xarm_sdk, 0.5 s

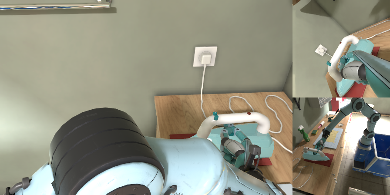R 748 459 96, -62 76 -18, 78 58 -21, 0, tips 39 93 112, 34 131 145, 6 48 76, -12 45 70, -26 44 65. Camera 515 -120 680, 5 80 -60, 100 -6 0
arm.set_servo_cartesian([748.1, 458.8, 96.2, -130.5, -73.7, 78.3])
arm.set_gripper_position(0)
arm.move_thumb(38.8, 93.2, 112.1)
arm.move_index(34.2, 130.9, 144.9)
arm.move_middle(6.2, 47.8, 75.9)
arm.move_ring(-11.9, 44.9, 69.7)
arm.move_little(-26.4, 44.3, 65.1)

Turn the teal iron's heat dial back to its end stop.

arm.set_servo_cartesian([744.7, 455.3, 94.2, -129.2, -73.2, 77.1])
arm.move_thumb(39.6, 92.6, 112.6)
arm.move_index(31.1, 130.1, 144.6)
arm.move_middle(6.2, 47.8, 75.8)
arm.move_ring(-12.0, 44.9, 69.6)
arm.move_little(-26.0, 44.6, 65.5)
